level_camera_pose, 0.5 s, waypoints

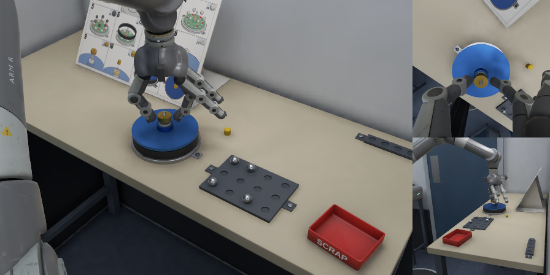R -95 618 884, 0 100 0, 100 0 8, 38, tips 0 -32 176, 30 125 157, 0 29 178, -30 125 157. Camera 701, 0 61 79, 100 0 0
R476655471500600500600500508038t500500500i500500500m500500500r500500500

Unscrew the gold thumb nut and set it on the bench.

R476655471500600500559500419038
